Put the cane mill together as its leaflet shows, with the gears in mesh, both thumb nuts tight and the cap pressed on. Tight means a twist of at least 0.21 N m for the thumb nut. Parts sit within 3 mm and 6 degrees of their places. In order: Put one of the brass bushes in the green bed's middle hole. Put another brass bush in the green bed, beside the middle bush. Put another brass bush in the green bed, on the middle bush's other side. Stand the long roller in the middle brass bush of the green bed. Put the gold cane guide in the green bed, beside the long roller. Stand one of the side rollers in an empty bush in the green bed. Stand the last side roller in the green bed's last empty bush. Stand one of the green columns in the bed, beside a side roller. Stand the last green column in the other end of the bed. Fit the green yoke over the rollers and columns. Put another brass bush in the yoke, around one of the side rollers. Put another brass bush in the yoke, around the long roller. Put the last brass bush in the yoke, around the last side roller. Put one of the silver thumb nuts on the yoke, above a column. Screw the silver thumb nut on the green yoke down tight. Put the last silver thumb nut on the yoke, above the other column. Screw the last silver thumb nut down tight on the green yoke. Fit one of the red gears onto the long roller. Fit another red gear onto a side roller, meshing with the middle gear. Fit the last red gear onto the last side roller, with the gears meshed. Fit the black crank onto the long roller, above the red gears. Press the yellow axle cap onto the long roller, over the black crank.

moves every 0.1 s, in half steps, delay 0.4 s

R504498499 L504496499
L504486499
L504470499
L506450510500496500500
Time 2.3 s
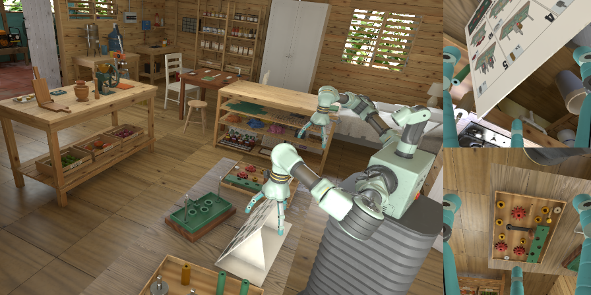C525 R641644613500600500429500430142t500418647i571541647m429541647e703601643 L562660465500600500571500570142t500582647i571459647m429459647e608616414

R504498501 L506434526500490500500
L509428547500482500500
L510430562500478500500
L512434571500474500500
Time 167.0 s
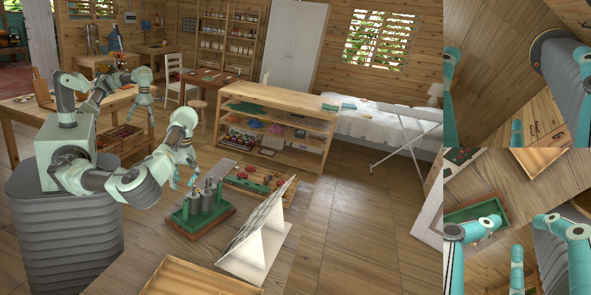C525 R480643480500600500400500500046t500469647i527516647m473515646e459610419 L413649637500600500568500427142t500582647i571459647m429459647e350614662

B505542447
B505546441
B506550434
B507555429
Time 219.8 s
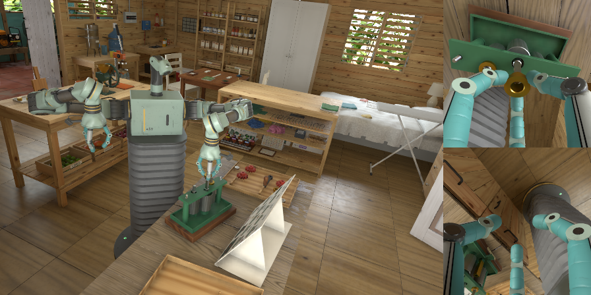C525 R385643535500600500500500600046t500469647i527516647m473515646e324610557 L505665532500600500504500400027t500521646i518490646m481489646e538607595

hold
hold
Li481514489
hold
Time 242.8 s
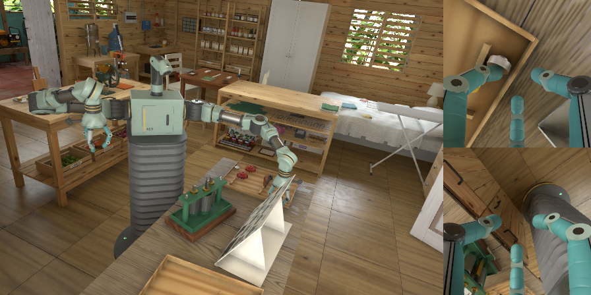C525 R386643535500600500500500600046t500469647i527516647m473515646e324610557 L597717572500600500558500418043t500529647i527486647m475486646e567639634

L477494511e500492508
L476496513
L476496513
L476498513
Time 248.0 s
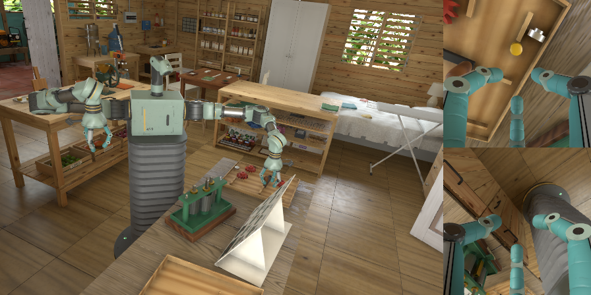C525 R386643535500600499500501600046t500469647i527516647m473515646e324610557 L588701587506600498549495413042t500529647i525485647m475485647e571632657

L535500484494542474500
L523498491496526483500
hold
hold
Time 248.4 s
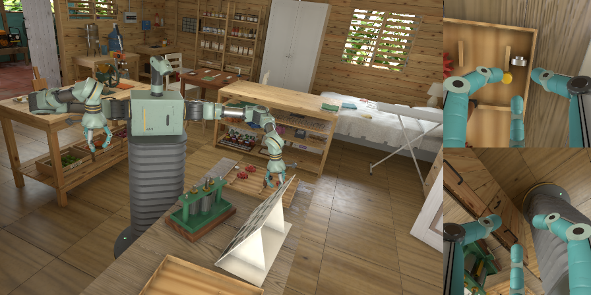C525 R386643535500600499500501600046t500469647i527516647m473515646e324610557 L597702582525596488515484402041t500528647i524486647m475486647e571633657

hold
L498510501500496500500i499501500e499496487
L498524500500494502500t500496499i495503498m505503498
L498534500501492502500t500497500i497502500m503501500
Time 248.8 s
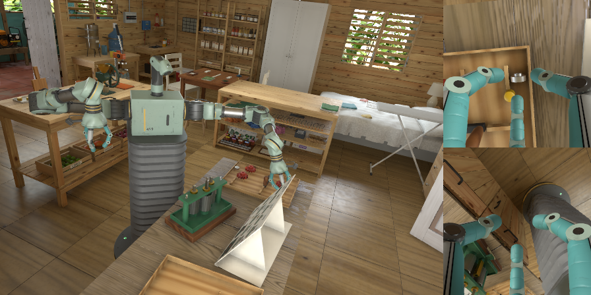C525 R386643535500600499500501600046t500469647i527516647m473515646e324610557 L602702580532593482498482402039t500528647i524486647m476486647e571634659

L498536500501492504500t500498499i497502499m503501499
L498536500501492504500t500494498i492504497m507504497
L498534500501492502500t500496501i497501501m503502501
L498526500t500498501i499500501
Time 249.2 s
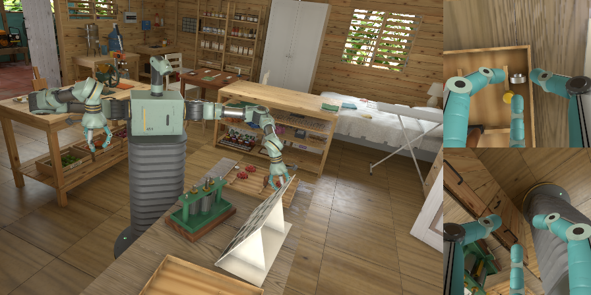C525 R386643535500600499500501600046t500469647i527516647m473515646e324610557 L602705579532593483500482402034t500526646i521488646m478487646e571634658

L496516501t500501501i501500501m499499501
L498510501t500494498i492505497m507504497
L498508500t500499500i501500500m500501500
L498508500i502499501m499500501
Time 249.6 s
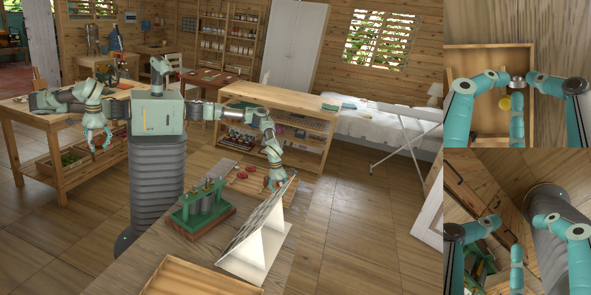C525 R386643535500600499500501600046t500469647i527516647m473515646e324610557 L602712579531594485506483402025t500521646i517490646m482490645e571635655

L498508501m497498502
hold
L498500501
hold
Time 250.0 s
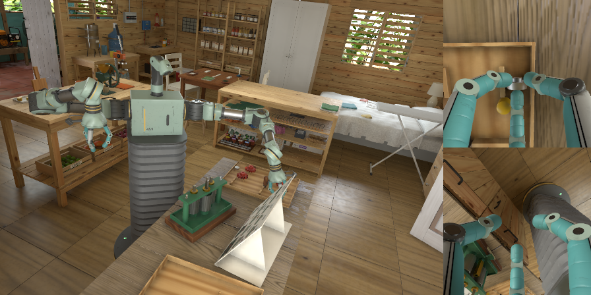C525 R386643535500600499500501600046t500469647i527516647m473515646e324610557 L602715579531594486506483402022t500520646i516491646m484491646e571636653

Lt500496500i497502500m504502500
Li496502500m504503500
Lt500496500i496502500m505503500
Lt500496500i496502500m505503500
Lt500496500i496503500m505503500
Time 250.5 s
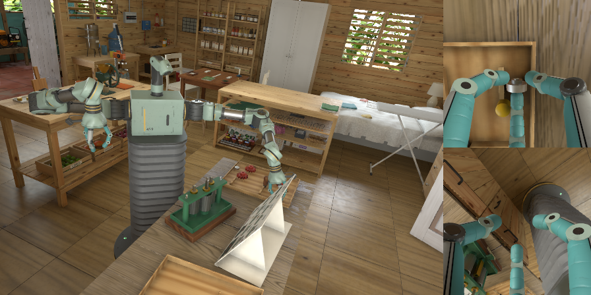C525 R386643535500600499500501600046t500469647i527516647m473515646e324610557 L602716579531594486506483402023t500520646i517490647m483490647e571637653

Lt500496501i499500500m501501500
Lt500498499i496502498m504502498
Lt500495497i491504495m508505495
hold
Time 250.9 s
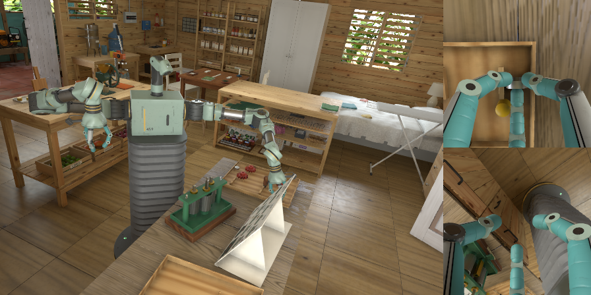C525 R386643535500600499500501600046t500469647i527516647m473515646e324610557 L602716579531594486506483402013t500515647i513492647m488493647e571637653

Lt500494497i492505496m508505496
Lt500495498
L498498501
hold
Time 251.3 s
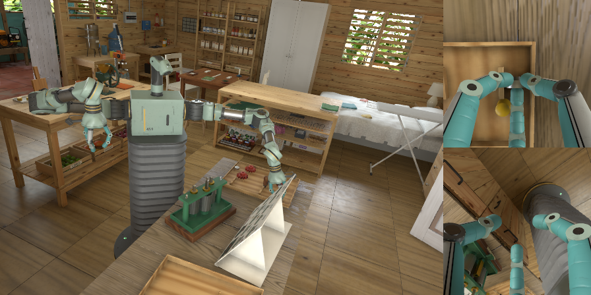C525 R386643535500600499500501600046t500469647i527516647m473515646e324610557 L602716579531594486506483402010t500513646i512493646m489494646e571637653

Lm507503497
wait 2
L498494501
L500488502
L500484502
L500480502
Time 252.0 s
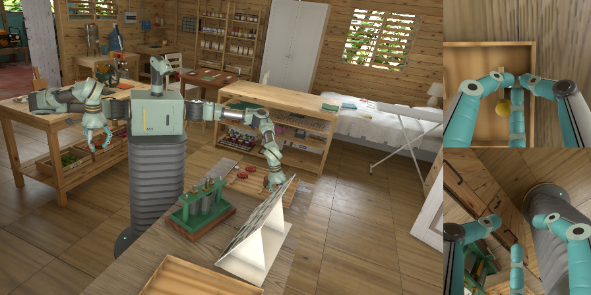C525 R386643535500600499500501600046t500469647i527516647m473515646e324610557 L602716579531594486506483402009t500513646i512494646m490494647e571637653

L497468503t500498499i493503497m507503496
L497456503t500498499i492503496m508503495
L497446503t500497499i491503496m509504495
L497444503t500496498i490504495m510504494
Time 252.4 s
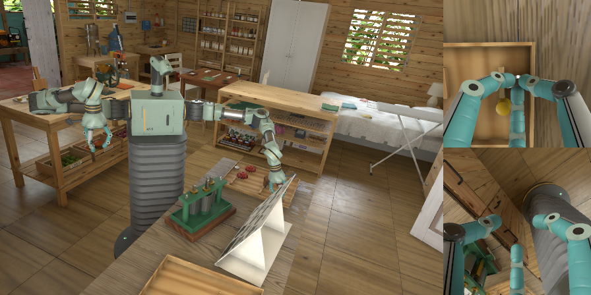C525 R386643535500600500500500600046t500469647i527516647m473515646e324610557 L602715579531594486506483402004t500510645i510495645m491496646e571636653

L498444501t500496498i489504494m512505494
L498444501t500495497i488505493m513505493
L498444501t500494497i487505493m514506492
L496446501i486506492m515506491
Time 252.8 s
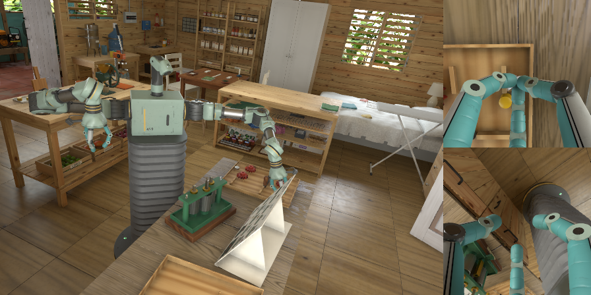C525 R386643535500600499500501600046t500469647i527516647m473515646e324610557 L602709579531594486506483402002t500508644i510497645m491497646e571635655

L496462501t500493496i485506491m516507490
hold
hold
hold
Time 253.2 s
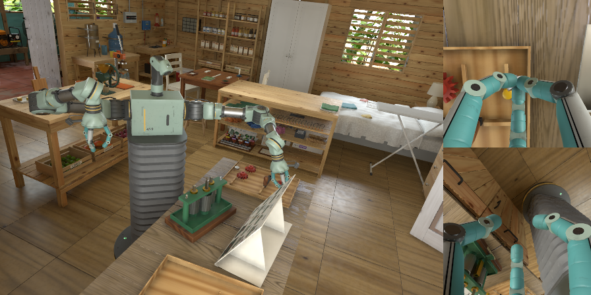C525 R386643535500600499500501600046t500469647i527516647m473515646e324610557 L602699579531594485506483402002t500508644i510497645m491497646e571632657

L501504513499500512500
L504514526498500526500
L509526539495500538500
L510534545496500544500
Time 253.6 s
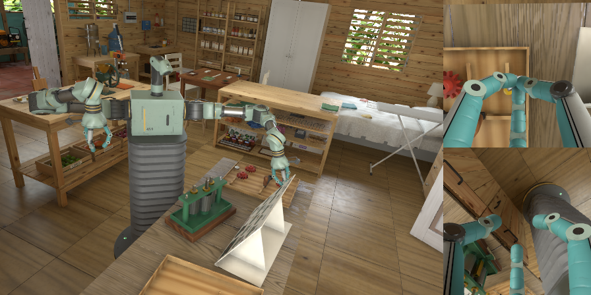C525 R386643535500600499500501600046t500469647i527516647m473515646e324610557 L601695579531594486506483402001t500507644i509497645m491497646e571631657

L511540548494500550500
L511542548493500554500
L509544547494500552500
L508542545494500550500
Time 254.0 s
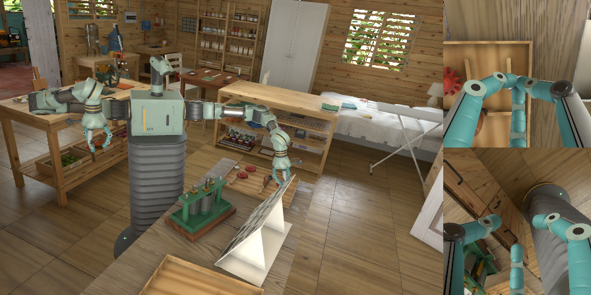C525 R386643535500600500500500600046t500469647i527516647m473515646e324610557 L602698582519597485508483402001t500507644i509497645m491497646e571632659

L505536540494500544500
L504530534494500535500
L503522521497500522500
L500516510
